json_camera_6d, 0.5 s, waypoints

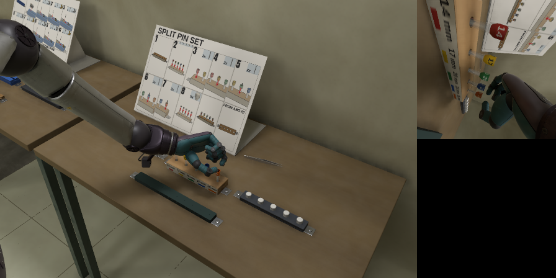R 35 77 969, 74 64 -19, 59 -49 64, 6, tips 17 31 107, 18 63 108, 7 42 73, -10 41 65, -21 39 58. Base. Camera 725, 0 -79 -61
{"arm": {"position": [0.035, 0.077, 0.969], "rotation": [-0.314, 0.591, 0.743, 0.590, -0.492, 0.640], "gripper": 0.006, "thumb": [0.017, 0.031, 0.107], "index": [0.018, 0.063, 0.108], "middle": [0.007, 0.042, 0.073], "ring": [-0.010, 0.041, 0.065], "little": [-0.021, 0.039, 0.058]}, "base": [0.000, 0.000, 0.000]}

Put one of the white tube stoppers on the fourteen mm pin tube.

{"arm": {"position": [0.036, 0.069, 0.960], "rotation": [-0.448, 0.456, 0.769, 0.584, -0.502, 0.638], "gripper": 0.006, "thumb": [0.017, 0.031, 0.106], "index": [0.017, 0.063, 0.108], "middle": [0.007, 0.042, 0.073], "ring": [-0.010, 0.040, 0.066], "little": [-0.021, 0.039, 0.060]}, "base": [-0.001, 0.000, 0.000]}
